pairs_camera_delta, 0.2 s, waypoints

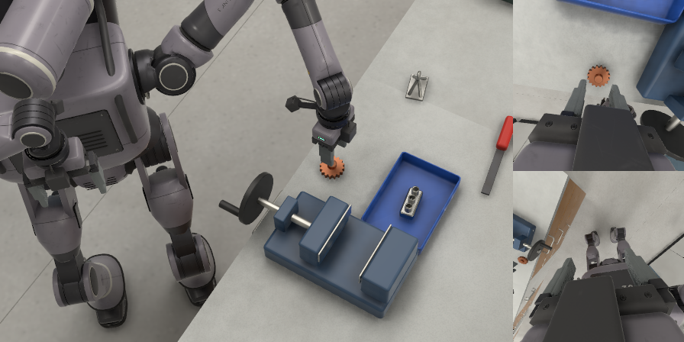R -326 35 1387, 9 52 85, -97 23 -4, 94. L 167 -45 1694, 9 52 85, -54 74 -40, 45. Camera 1507, -9 -52 -85

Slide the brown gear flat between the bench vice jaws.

R: position x=+0 y=+0 z=+0 | L: position x=+2 y=+15 z=+25 rotation rx=+0.0 ry=+0.0 rz=+0.0
